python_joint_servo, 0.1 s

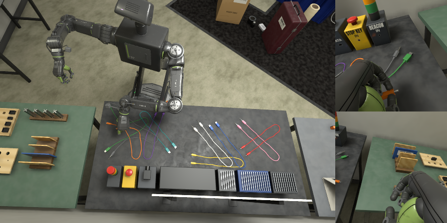R joints -46 74 66 129 91 -69 37, 361 -349 230, 4 38 -93, 100 -7 1, 4, tips 17 33 106, 18 61 108, 6 44 74, -10 40 66, -21 39 59. L joints 70 20 -90 102 28 -84 122, 519 -9 51, 18 -34 -92, -88 -48 1, 0, tips 17 -35 106, 19 -57 108, 6 -44 63, -10 -42 56, -22 -41 51. Torso joints 412. Base. Camera 812 356 1258, -39 -7 -92, -30 95 6
right.servo_j([-0.798, 1.290, 1.153, 2.254, 1.580, -1.204, 0.654])
right.gripper.move(0.004)
right.move_thumb(0.017, 0.033, 0.106)
right.move_index(0.018, 0.061, 0.108)
right.move_middle(0.006, 0.044, 0.074)
right.move_ring(-0.010, 0.040, 0.066)
right.move_little(-0.021, 0.039, 0.059)
left.servo_j([1.224, 0.348, -1.568, 1.777, 0.492, -1.461, 2.127])
left.gripper.move(0.000)
left.move_thumb(0.017, -0.035, 0.106)
left.move_index(0.019, -0.057, 0.108)
left.move_middle(0.006, -0.044, 0.063)
left.move_ring(-0.010, -0.042, 0.056)
left.move_little(-0.022, -0.041, 0.051)
torso.move(0.412)
base.move(0.000, 0.000, 0.000)

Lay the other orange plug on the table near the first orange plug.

right.servo_j([-0.799, 1.289, 1.152, 2.256, 1.579, -1.203, 0.655])
right.move_ring(-0.010, 0.040, 0.065)
left.servo_j([1.168, 0.252, -1.582, 1.657, 0.435, -1.558, 2.273])
left.move_thumb(0.018, -0.043, 0.102)
left.move_index(0.021, -0.048, 0.103)
left.move_little(-0.021, -0.040, 0.051)
